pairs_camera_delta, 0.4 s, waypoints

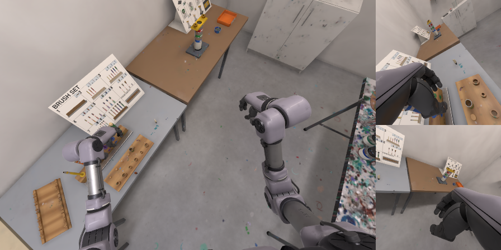R 237 -52 632, -1 38 92, -24 -90 37, 24, tips 15 27 124, 22 66 125, 5 66 125, -11 40 66, -27 38 60. L -361 76 784, 2 36 93, -28 90 -34, 34, tips 15 -22 124, 23 -72 125, 5 -71 125, -11 -40 66, -27 -38 59. Base. Head -14 68. Camera 1685, 0 -38 -93

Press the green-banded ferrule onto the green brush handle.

R: position x=+0 y=+0 z=+0 grip=+1 thumb thumb_x=+0 thumb_y=-1 thumb_z=+0 index index_x=+0 index_y=+0 index_z=+0 middle middle_x=+0 middle_y=+1 middle_z=+0 ring ring_x=+0 ring_y=+0 ring_z=+0 little little_x=+0 little_y=+0 little_z=-1 | L: position x=+34 y=+55 z=+70 rotation rx=-1.1 ry=-0.9 rz=+0.9 grip=+1 thumb thumb_x=+0 thumb_y=+1 thumb_z=+0 index index_x=+0 index_y=-1 index_z=+1 middle middle_x=+0 middle_y=+0 middle_z=+0 ring ring_x=+0 ring_y=+0 ring_z=+0 little little_x=+0 little_y=+0 little_z=+0
